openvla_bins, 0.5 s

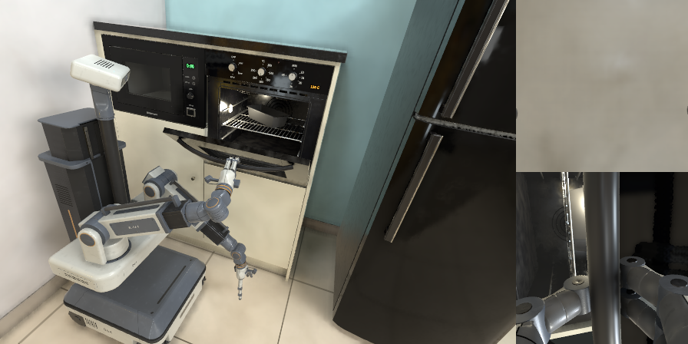R -91 -39 997, 18 -66 73, 1 -74 -67, 0, tips 0 -2 143, 12 2 144, -12 1 143. L -72 629 1391, 12 90 41, -30 43 -85, 126, tips 0 75 145, 12 -74 147, -12 -74 147. Camera 1422, 11 -87 -47

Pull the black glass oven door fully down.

110 208 136 137 130 123 0 128 129 128 128 128 128 128 127 128 128 128 128 128 128 128 255 128 128 128 128 128 128 128 128 128
